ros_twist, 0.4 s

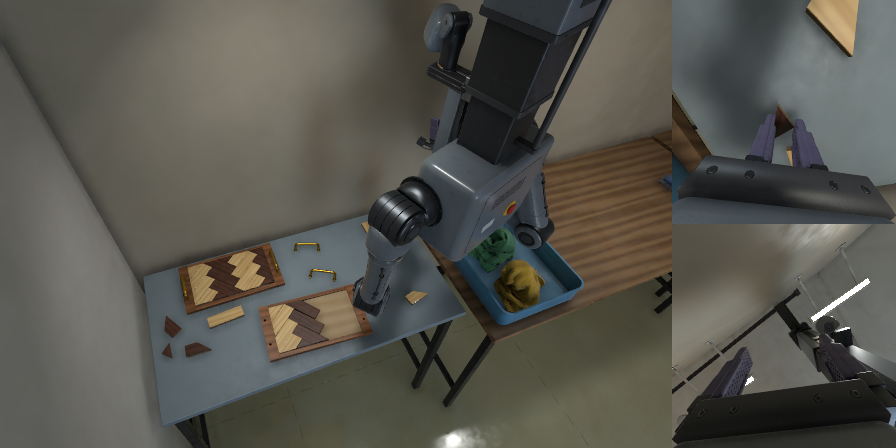R 267 -230 557, 17 14 98, -8 99 -12, 94. L 238 -40 49, 0 0 -100, 70 72 0, 26. Camera -336 798 1305, 48 -46 -75, -66 -75 4

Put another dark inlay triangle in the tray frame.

right_twist: {linear: {x: 0.000, y: 0.000, z: 0.000}, angular: {x: 0.00, y: 0.00, z: 0.00}}
right_gripper: {position: 0.094}
left_twist: {linear: {x: 0.011, y: 0.115, z: 0.005}, angular: {x: 0.01, y: 0.01, z: 0.68}}
left_gripper: {position: 0.023}
